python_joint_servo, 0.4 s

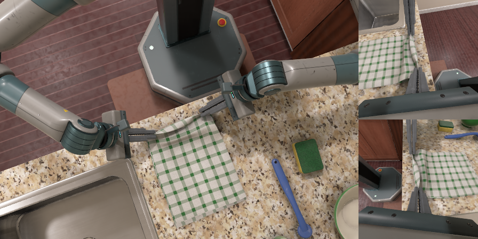R joints 2 74 -13 127 -86 65 -44, 425 -321 36, 13 56 -82, 98 -21 1, 4. L joints 66 18 -87 123 -119 64 14, 415 -142 35, 0 -58 -82, -100 0 0, 3. Torso joints 770. Camera 524 -261 1003, -12 4 -99, 35 94 0
right.servo_j([0.042, 1.289, -0.223, 2.212, -1.499, 1.134, -0.771])
right.gripper.move(0.004)
left.servo_j([1.160, 0.319, -1.513, 2.141, -2.079, 1.114, 0.236])
left.gripper.move(0.003)
torso.move(0.770)

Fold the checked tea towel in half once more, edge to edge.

right.servo_j([0.422, 1.190, -0.295, 2.135, -1.436, 1.388, -0.678])
right.gripper.move(0.000)
left.servo_j([1.322, 0.317, -1.409, 2.036, -1.843, 1.145, 0.118])
left.gripper.move(0.000)
